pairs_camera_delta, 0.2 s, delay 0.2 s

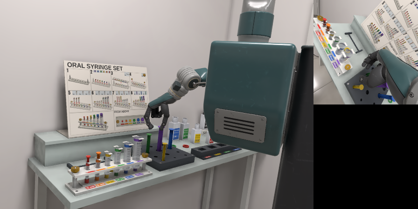R -2 84 1010, -8 99 15, -95 -12 29, 26, tips 15 26 124, 24 68 125, 6 67 125, -10 40 66, -21 39 59. Base. Camera 411, 10 -98 -15

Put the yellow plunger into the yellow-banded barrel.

position x=+40 y=+30 z=+44 rotation rx=+1.1 ry=-5.6 rz=+0.9 grip=+1 thumb thumb_x=+0 thumb_y=+0 thumb_z=+0 index index_x=+0 index_y=+0 index_z=+0 middle middle_x=+0 middle_y=+0 middle_z=+0 ring ring_x=+0 ring_y=+0 ring_z=+0 little little_x=+0 little_y=+0 little_z=+0 | base forward=+0 left=+0 turn_left=+0.0
